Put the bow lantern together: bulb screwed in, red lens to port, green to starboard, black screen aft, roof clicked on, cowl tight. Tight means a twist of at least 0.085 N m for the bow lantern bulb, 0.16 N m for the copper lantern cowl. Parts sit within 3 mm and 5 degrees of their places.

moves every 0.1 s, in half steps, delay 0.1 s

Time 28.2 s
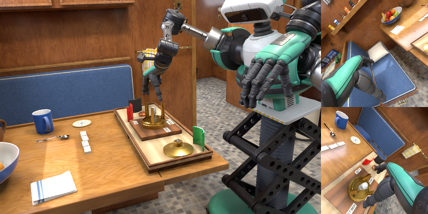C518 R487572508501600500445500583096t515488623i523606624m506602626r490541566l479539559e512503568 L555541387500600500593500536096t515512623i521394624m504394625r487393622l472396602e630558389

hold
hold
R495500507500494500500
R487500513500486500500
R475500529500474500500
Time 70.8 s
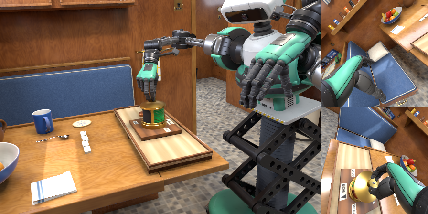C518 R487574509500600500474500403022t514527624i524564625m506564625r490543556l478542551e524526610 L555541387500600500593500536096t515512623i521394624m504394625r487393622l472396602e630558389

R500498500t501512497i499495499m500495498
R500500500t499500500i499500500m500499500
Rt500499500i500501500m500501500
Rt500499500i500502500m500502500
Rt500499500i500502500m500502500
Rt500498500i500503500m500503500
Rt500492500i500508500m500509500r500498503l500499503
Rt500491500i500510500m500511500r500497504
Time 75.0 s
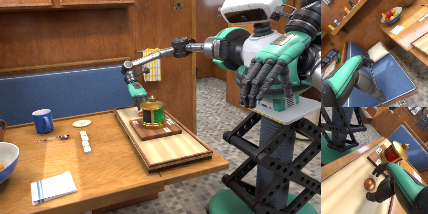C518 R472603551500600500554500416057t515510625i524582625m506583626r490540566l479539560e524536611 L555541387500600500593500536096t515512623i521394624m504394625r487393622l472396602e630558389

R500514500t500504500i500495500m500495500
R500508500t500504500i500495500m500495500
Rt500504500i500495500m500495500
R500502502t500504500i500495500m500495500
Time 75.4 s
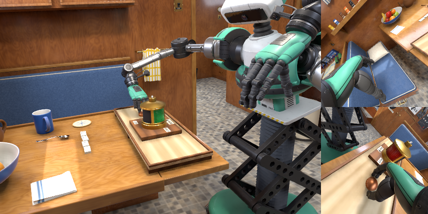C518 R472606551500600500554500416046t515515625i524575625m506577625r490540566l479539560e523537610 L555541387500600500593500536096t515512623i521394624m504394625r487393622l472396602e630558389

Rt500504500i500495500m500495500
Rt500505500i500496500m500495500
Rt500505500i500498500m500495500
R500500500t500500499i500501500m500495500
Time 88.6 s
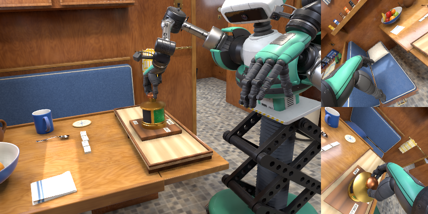C518 R487572508500600499462501593037t516520624i524571626m506571625r490542556l478541551e513501566 L555541387500600500593500536096t515512623i521394624m504394625r487393622l472396602e630558389

R502500500502544500500t500499500i500501500m500501500e503494472
R500500500502520498500t500498500i500501500m500501500
R500498500500498500500t500498500i500502500m500502500e507488493
R500500500500468500500t500498500i500502500m500502500e511482507
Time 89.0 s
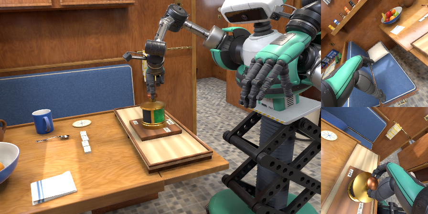C518 R487572508501600500487500599041t516518624i524573626m506573625r490542556l478541551e514498559 L555541387500600500593500536096t515512623i521394624m504394625r487393622l472396602e630558389

R500500500500440500500t500496500i500504500m500504500
R500498500500412500500t500498500i500505500r500499501l500499501
R500498500500394500500r500497503l500499504
R500498500500386500500i499502500r500499506l500499503
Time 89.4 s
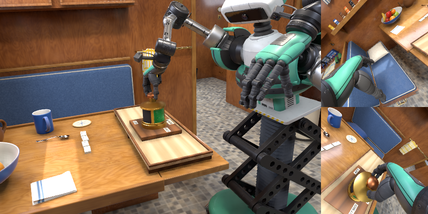C518 R487572508501600500444500583047t516515624i524578626m506577625r490542557l478541552e516496564 L555541387500600500593500536096t515512623i521394624m504394625r487393622l472396602e630558389

R500498500500386500500m501501500r500499505l501499506
R502498500498386500500
R502498500498386500500i500499500r500500502l501499504e517554621
R500500500498384500500r500500502l500500502
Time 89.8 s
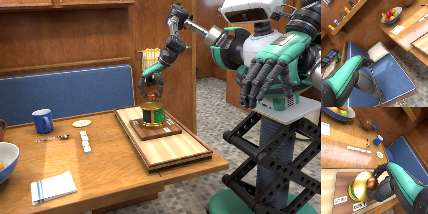C518 R487571508501600501401501516048t516515624i523579626m507578625r490540562l479539558e519498583 L555541387500600500593500536096t515512623i521394624m504394625r487393622l472396602e630558389

R498500500498386500500t499500500r500500502l500500501
R500498502498390500500r500500502
R502500502498396500500r500500502
R500500500498402500500
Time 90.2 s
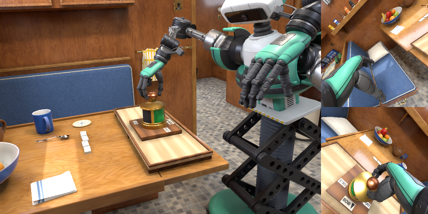C518 R487572508500600502419501441048t515515624i524578626m507578625r490540565l479539559e524511604 L555541387500600500593500536096t515512623i521394624m504394625r487393622l472396602e630558389

R498500500498406498500
R496498502498408498500
R498498502498406498500
R500500500498404498500
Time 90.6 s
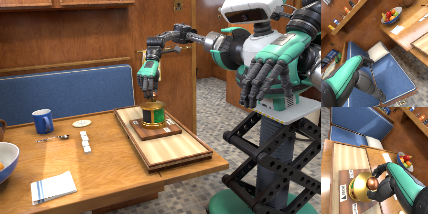C518 R487571509499600501473501404048t515515624i524578626m507578625r490540566l479539559e525519609 L555541387500600500593500536096t515512623i521394624m504394625r487393622l472396602e630558389

R500500500500396498500
R500500500500388498500e451506433
R500500498500386496500
R502500498500386498500
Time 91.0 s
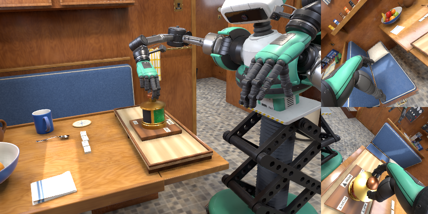C518 R487571509498600500546501411048t515515624i524578626m507578625r490540566l479539559e518522601 L555541387500600500593500536096t515512623i521394624m504394625r487393622l472396602e630558389

R502500500500384498500e456504404
R502500500502384498500
R500500500502384498500e471496398
R502500500502388500500t500504500i500496500m500497500
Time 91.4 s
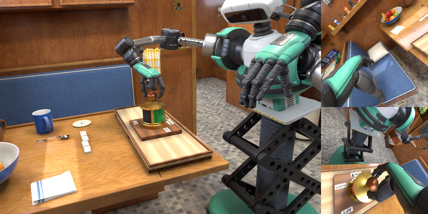C518 R486572509499600499596501472048t515515624i524578626m507578625r490540566l479539559e509523583 L555541387500600500593500536096t515512623i521394624m504394625r487393622l472396602e630558389

R500498500504404500500t500505500i500494500m500495500
R500498500504428500500t500505500i500494500e494494446
R500498502502460500500t500499500i500494500m500495500
Rt500499500i500498500m500495500
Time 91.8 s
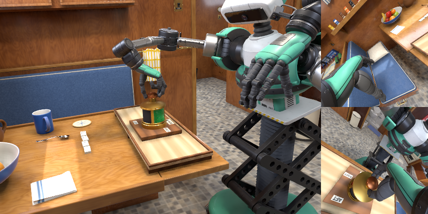C518 R486572508500600499594500534040t515518625i524573626m507573625r490540566l479539559e506522567 L555541387500600500593500536096t515512623i521394624m504394625r487393622l472396602e630558389

R500500502502498500500m500498500
R500500500t500505499i500496499
Rt501510499i500494499m500497499r500501498l500500498
R500500500500506500500r500500497l501500497
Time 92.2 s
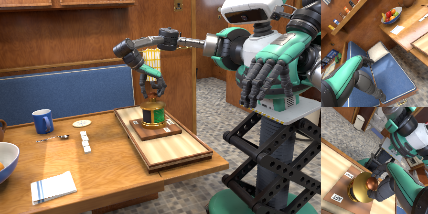C518 R487572508500600499594500535039t515518624i524571626m507572625r490540566l479539559e506522567 L555541387500600500593500536096t515512623i521394624m504394625r487393622l472396602e630558389

R500498500500530500500i499493499m500496499
R500500500500560500500r500500497l501501498
R498500502500590500500t501509499r500500497l500500498e511502565
R498500502500610500500l500500498
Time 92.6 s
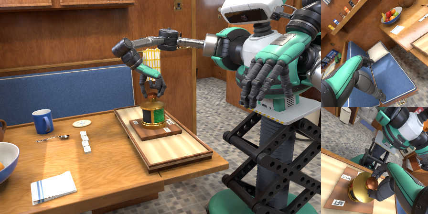C518 R487572508500600500600500507037t514519624i524571626m507571625r490540562l479540556e506523570 L555541387500600500593500536096t515512623i521394624m504394625r487393622l472396602e630558389

R498500500500620500500t502511498i499493498m499496498r500500497l500500498e527498598
R500500500500622500500t503512498i499492498m499495498l500501498
R500498502498622500500r500501497l500501498e545494604
R500498502498620500500l500501498
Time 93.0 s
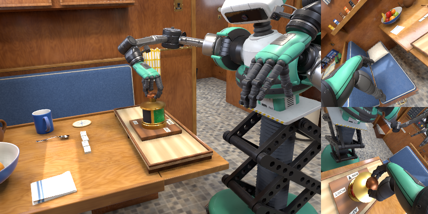C518 R487572509500600501573501431036t514520624i524571626m506571625r490540559l479540553e511523588 L555541387500600500593500536096t515512623i521394624m504394625r487393622l472396602e630558389

R502498502498618502500
R502500502498614502500r499501498l500501499e554488569
R502500502498606500500
R502498500498598500500
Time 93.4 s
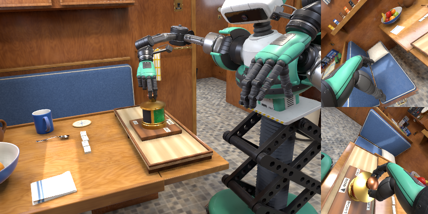C518 R487572509500600501491501400036t513520624i524571626m506571625r490541556l478542551e523520607 L555541387500600500593500536096t515512623i521394624m504394625r487393622l472396602e630558389

R502500500498594500500t504511498i498491498r500502499l500500499
R502500500500594502500
R502500502500594502500e493492487
R502500500502600502500
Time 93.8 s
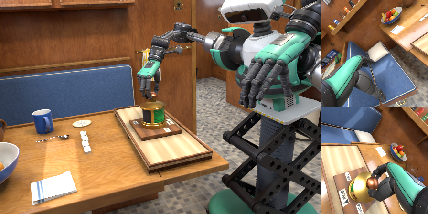C518 R487572509500600501438501422036t514520624i524571626m506571625r490543556l478542551e525518609 L555541387500600500593500536096t515512623i521394624m504394625r487393622l472396602e630558389

R502500500500608500500
R502498500500614502500
R502498500502618502500
R502500500502620500500e459454384
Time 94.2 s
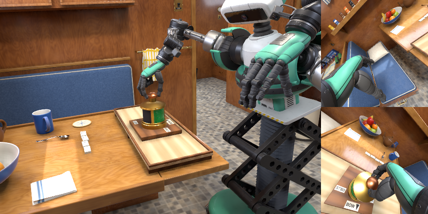C518 R487572508501600499401501486036t514520624i524571626m506571625r490543556l478542551e520513600 L555541387500600500593500536096t515512623i521394624m504394625r487393622l472396602e630558389

R502500500502622500500
R502500500504622500500e476468386
R502500500504620500500e490464386
R502500498504612500500e503460397
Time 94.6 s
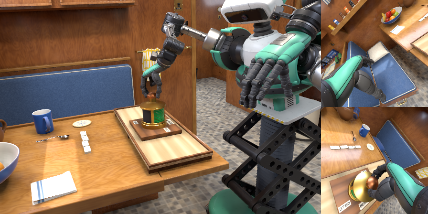C518 R487572508501600499424501565036t515520624i524571626m506571624r490543556l478542551e513506578 L555541387500600500593500536096t515512623i521394624m504394625r487393622l472396602e630558389

R502498498502602500500t503510499i499492499m501496500e507470419
R502500500502580500500t501504500i500496500m500498500e506484441
R500500500502556500500t500499500i500500499m500500499e508486459
R500500500500532500500i500501500m499501500
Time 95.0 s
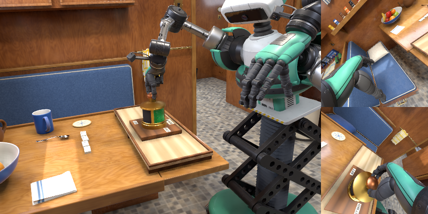C518 R487572508501600500479500598037t515519624i524572626m506571625r490543556l478542551e514500562 L555541387500600500593500536096t515512623i521394624m504394625r487393622l472396602e630558389

Rt500498500i499502500m500502500
R500498500500484500500t500498500i500502500m500502500e504492504
R500498500500454500500t500496500i500503500m500504500
R500498500500424500500i500503500
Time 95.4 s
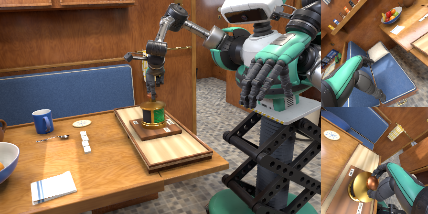C518 R487572508501600500480500598042t514517624i524574626m506574625r490543556l478542551e515498560 L555541387500600500593500536096t515512623i521394624m504394625r487393622l472396602e630558389

R502500500500402500500m500502500
R500500500500390500500t501500500i500503500m500501500r500498504l501499504
R500498500500386500500m501501500l500499503
R500498500500386500500r500498507l501498506e519512603
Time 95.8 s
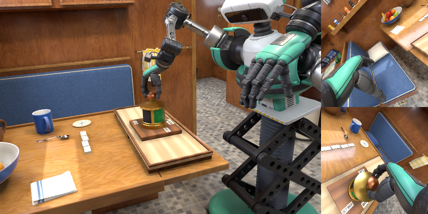C518 R487572508501600500422501562047t514515624i524578626m505577625r490542558l478541552e516497571 L555541387500600500593500536096t515512623i521394624m504394625r487393622l472396602e630558389

R502498500498386500500m501501500r500500504l500499503
R502500500498386500500r500500502
R500500500498384500500r500500502l500500502e522578616
R500500502498388500500r500500502
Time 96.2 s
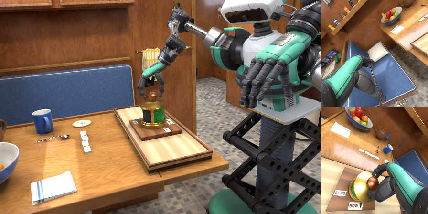C518 R487572508501600501401501486048t515515624i524579626m507578625r490541562l478540556e520502592 L555541387500600500593500536096t515512623i521394624m504394625r487393622l472396602e630558389

R498500504498392500500
R498498500498398500500r500500502l501500502
R498498500498404500500
R498498500498408498500
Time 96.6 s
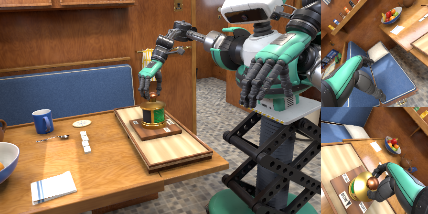C518 R487572508499600502444501417048t515515624i524579626m507578625r490541565l479539559e525517609 L555541387500600500593500536096t515512623i521394624m504394625r487393622l472396602e630558389

R498500500498406498500r500499501e486536498
R498500500498402498500
R500500502498396498500
R500498500500390496500
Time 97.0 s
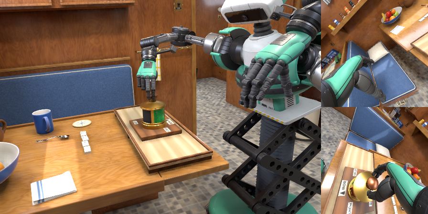C518 R487572509498600501500501400048t515515624i524579626m507578625r490540566l479539560e523522608 L555541387500600500593500536096t515512623i521394624m504394625r487393622l472396602e630558389

R502500500500386496500
R502500498500384496500
R502500500500384498500e454502406
R502500500502386498500
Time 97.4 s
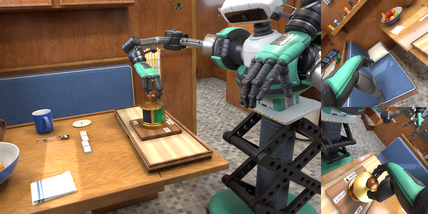C518 R486572509499600499572501431048t515515624i524579626m507578625r490540566l479539560e513525595 L555541387500600500593500536096t515512623i521394624m504394625r487393622l472396602e630558389

R502498500502386498500e469490399
R502498500502386498500t500501500i500498499
R500498500502398500500t500505500i500494499m500496500e485488417
R502500500504416500500i500495500
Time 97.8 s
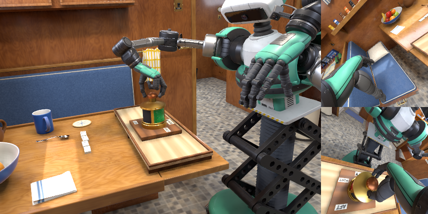C518 R486572509500600498600501503047t515516624i524577625m507578625r490540566l479539560e507524576 L555541387500600500593500536096t515512623i521394624m504394625r487393622l472396602e630558389

R502498500504446500500t500505500i500496500m500496500e498484458
R502498500502476500500t500499500i500496500m500496500
Ri500495500m500496500
Ri500499500m500496500
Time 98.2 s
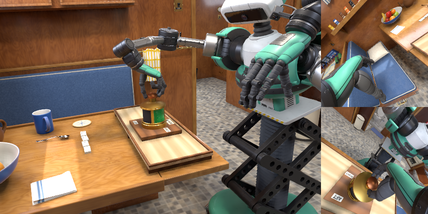C518 R486572508500600499594501535040t515517625i524572625m507573625r490540566l479539560e506522567 L555541387500600500593500536096t515512623i521394624m504394625r487393622l472396602e630558389

Rt500501500m499500500
R500500500502520500500t500509499i500498499m500498499r500500499l500500499
R500500500500548500500t501516498i499494499m500495499r500500497l500500497
R500500500500578500500e508500551
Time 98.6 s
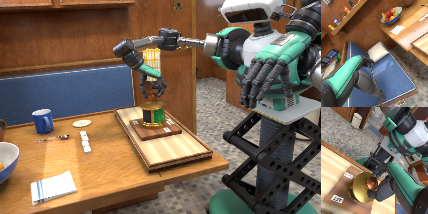C518 R487572508500600500597500526038t515518624i524571625m506571625r490540566l479539559e506522568 L555541387500600500593500536096t515512623i521394624m504394625r487393622l472396602e630558389

R500498500500600500500i499494499m500494498r500500497
R500500500500614500500t502515497i499493499m499493498r500500497l501501498
R500500500498620500500t503517496i499491498m499492497l501501498e531502603
R500500502498620500500t503518496r500500497l501501498
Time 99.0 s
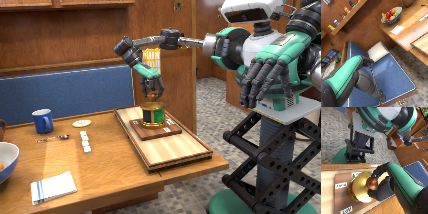C518 R486572508499600501585501448036t515519624i524571625m506571625r490540561l479540555e510523586 L555541387500600500593500536096t515512623i521394624m504394625r487393622l472396602e630558389

R500498500498618500500r500500497l500500498e549496601
R500498500498618500500l500500498
R502500500498618500500r500501497l500500498e555488579 Le500498500
R502500500498612500500
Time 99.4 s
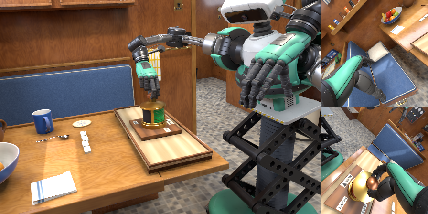C518 R486572509500600501529501404036t515519624i524571625m506570625r490540559l479540553e517522600 L555541387500600500593500536096t515512623i521394624m504394625r487393622l472396602e630558389

R502500500498604502500l500501498
R502500500500598502500
R502500500500594500500r499501499e515476508
R502500500500594500500e501478494
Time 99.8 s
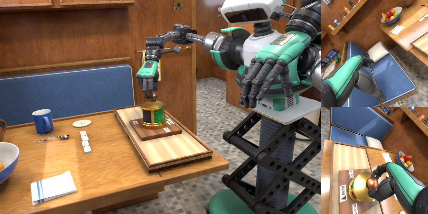C518 R487572509500600501458501409036t514519624i524570625m506571625r490541557l478541551e525520609 L555541387500600500593500536096t515512623i521394624m504394625r487393622l472396602e630558389

R502500500500600502500e484490478
R502500500500608502500r500502499
R500500500500614502500
R500500500502616502500
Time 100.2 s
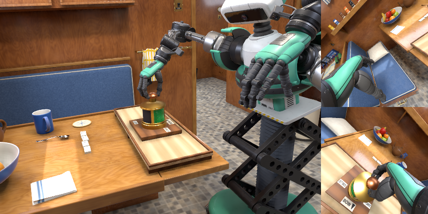C518 R487572508501600500405501469036t514520624i524571625m506571625r490543556l478542551e520514602 L555541387500600500593500536096t515512623i521394624m504394625r487393622l472396602e630558389

R500500500502612502500
R502500500502602500500e469458399
R502500500502590500500
R500500500504578500500e483478419
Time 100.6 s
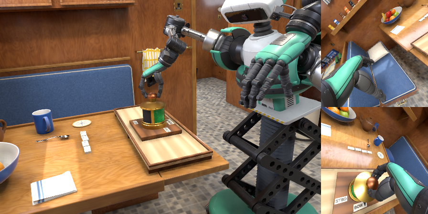C518 R487572508501600499406501533036t515520624i524571625m506571625r490543556l478542551e515509587 L555541387500600500593500536096t515512623i521394624m504394625r487393622l472396602e630558389

R500500500502570500500
R500500498502562500500e492490443
R500500500502556500500t505517497i498491498e500478448
R502500500502550500500e505474453
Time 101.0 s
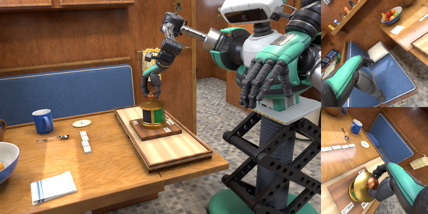C518 R486572508500600500434500575035t513520624i524570625m506572625r490543556l478542551e512504571 L555541387500600500593500536096t515512623i521394624m504394625r487393622l472396602e630558389

R504500502500544500500e504482465
R504500502500536498500e505486469
R504500502500524498500t506516496m500489497
hold
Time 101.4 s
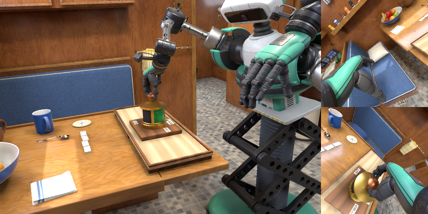C518 R486572508500600500454500589035t513521624i524570625m506572625r490543556l478542551e513501566 L555541387500600500593500536096t515512623i521394624m504394625r487393622l472396602e630558389

R504500502500504500500
hold
Rt507516497m499490497
Rt503507499i499496499m499495499
Rt499500500i500501500m500500501
Rt500499500m500501500
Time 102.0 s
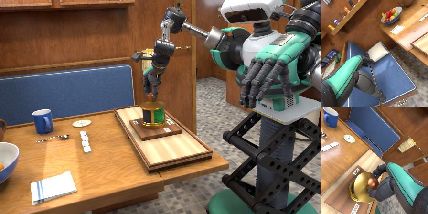C518 R486572508500600500457500590037t514520624i524570625m507573625r490543556l478542551e513501565 L555541387500600500593500536096t515512623i521394624m504394625r487393622l472396602e630558389

Rt500499500i500502500m500502500
R502496500t500498500i500502500m500502499
R500488500t500497500i500503500m500503500
R501476506500496500500t500491500i499510500m500508500r500499502l501498502
R503466514500490500500t501490500i499513500m500510500r500498506l500498505
